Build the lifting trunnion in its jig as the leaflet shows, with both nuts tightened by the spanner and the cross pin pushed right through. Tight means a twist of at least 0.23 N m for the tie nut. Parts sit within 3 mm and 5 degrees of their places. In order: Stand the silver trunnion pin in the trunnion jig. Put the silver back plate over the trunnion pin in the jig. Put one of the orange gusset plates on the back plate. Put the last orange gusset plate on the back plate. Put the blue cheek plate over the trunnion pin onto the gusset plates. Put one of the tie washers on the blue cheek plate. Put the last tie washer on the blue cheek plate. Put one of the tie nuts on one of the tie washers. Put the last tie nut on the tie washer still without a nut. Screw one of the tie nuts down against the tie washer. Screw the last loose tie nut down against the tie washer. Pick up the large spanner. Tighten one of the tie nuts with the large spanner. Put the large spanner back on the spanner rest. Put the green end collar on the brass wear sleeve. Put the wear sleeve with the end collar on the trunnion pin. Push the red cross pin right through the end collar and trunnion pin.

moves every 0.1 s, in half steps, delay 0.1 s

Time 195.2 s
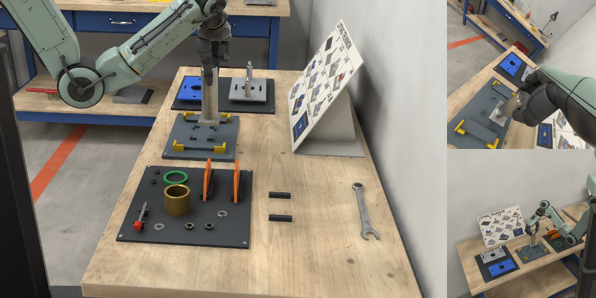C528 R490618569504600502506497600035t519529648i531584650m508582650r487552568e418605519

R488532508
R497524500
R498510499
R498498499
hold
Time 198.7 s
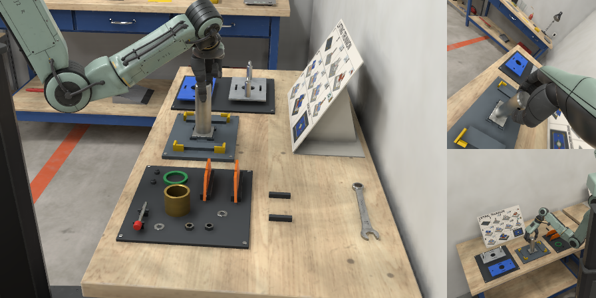C528 R488630572503600503504496600041t519526649i531587650m508585650r487552568e414607518

Rt500491500i500510500m500511500r500497507
Rr500497508
Ri500503500r500499507
hold
R500496500i500499500r500500503
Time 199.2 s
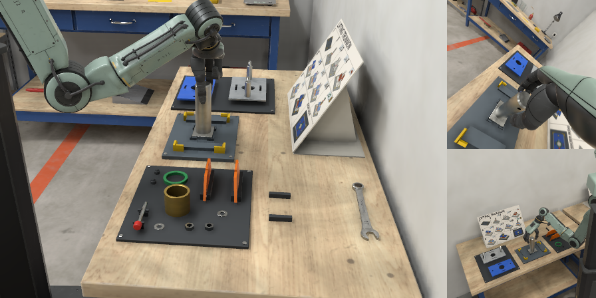C528 R488630572503600503504496600060t519517649i531596650m508596650r487549578e414607518

R500482500
R500466500
R500448500
R502438501
R500446503
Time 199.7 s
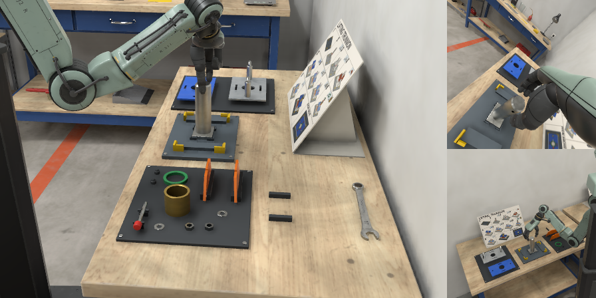C528 R488619572503600504504496600060t519517648i531596650m508596650r487548579e418605519

R499462502
R499480502
R500494500
hold
hold
hold
